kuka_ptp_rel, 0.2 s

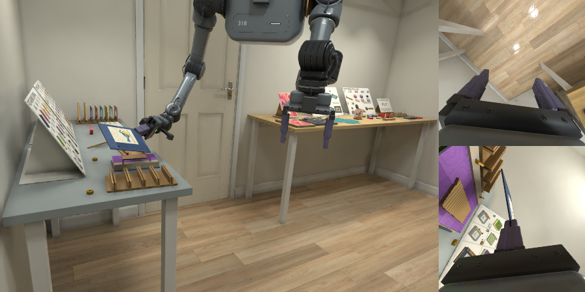R joints -34 19 0 83 13 40 78, 354 -399 129, 100 1 1, -1 59 81, 2. L joints 26 -4 8 80 -27 -107 20, 565 234 227, 0 0 -100, 0 100 0, 94. Torso joints 698. Base. Camera 1318 238 397, -92 -28 -27, -31 95 6

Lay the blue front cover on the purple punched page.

R: PTP_REL {A1 -0.50, A2 -5.74, A3 1.74, A4 -0.29, A5 1.08, A6 0.39, A7 3.40}
R: GRIP(0.0)
